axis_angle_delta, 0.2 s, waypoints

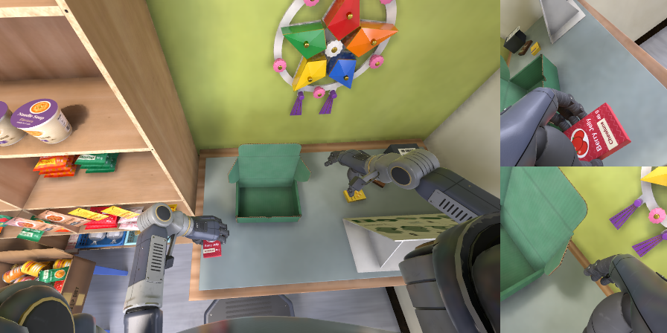R 413 -318 1095, 0 0 -100, 95 31 0, 96, tips 15 -12 123, 21 105 124, 4 106 125, -13 107 121, -28 105 102. L 302 102 932, -1 0 -100, 0 100 0, 52, tips 15 -15 124, 21 -82 125, 4 -82 125, -12 -82 121, -27 -78 109. Base. Head -6 57. Camera 102 -8 1689, 54 -5 -84, -10 -99 0

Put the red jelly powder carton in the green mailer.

right position: 0.0 0.0 0.0; thumb: 0.0 0.0 0.1; index: -0.1 0.1 0.0; middle: 0.0 0.0 0.0; ring: 0.0 0.0 0.0; little: 0.0 0.0 0.0
left position: 1.6 -1.3 1.2; rotation: 0.00 0.00 1.00 15.6; gripper: 3.7; thumb: 0.0 -2.2 -0.4; index: 0.0 1.2 -0.1; middle: 0.0 0.8 -0.1; ring: 0.0 0.3 0.0; little: 0.0 0.0 0.0
base: 0.0 0.0 0.0
